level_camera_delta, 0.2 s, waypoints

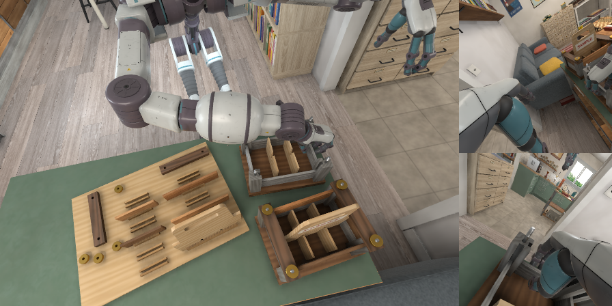R 247 716 420, 2 100 2, 99 -2 13, 20, tips 21 38 153, 34 78 155, 9 79 154. L 478 477 605, 1 100 0, -34 0 94, 119, tips 21 14 152, 30 -130 154, 6 -130 154. Camera 1523, -6 86 50, 100 7 0

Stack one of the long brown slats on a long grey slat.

R500490500500500500501t500500500i500501500m500500500 L500500500
